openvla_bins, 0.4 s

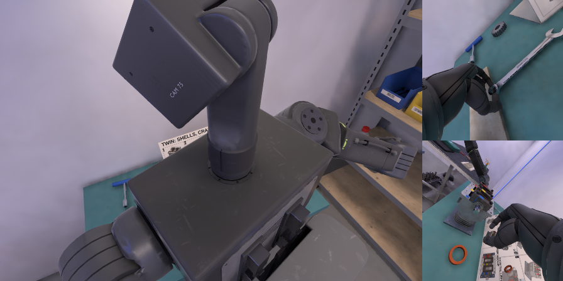R 206 98 917, -21 72 66, -95 2 -31, 11, tips 12 23 105, 13 56 105, 6 37 62, -8 34 55, -18 33 50. L -277 396 975, 4 69 72, 51 61 -61, 10, tips 14 -23 90, 15 -54 92, 5 -37 53, -9 -35 47, -18 -35 43. Base. Camera 976, -4 -70 -72

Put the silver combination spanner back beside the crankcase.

128 128 128 128 128 128 33 128 128 128 128 128 128 128 128 128 128 128 128 128 128 128 112 134 123 128 129 129 0 128 128 128 128 128 128 128 128 128 128 128 128 128 128 128 128 128 128
